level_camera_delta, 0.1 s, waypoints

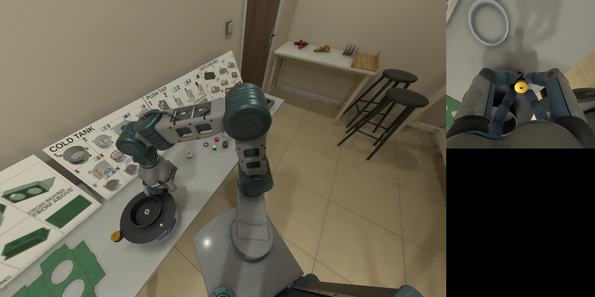R -228 543 266, 0 100 0, 83 0 -56, 33, tips 0 -26 157, 26 0 157, 0 26 158, -26 0 157. Base. Camera 679, 0 77 64, 100 0 0

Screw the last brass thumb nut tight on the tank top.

R500500500501459500501t500500500i500500500m500500500r500500500 B500500500
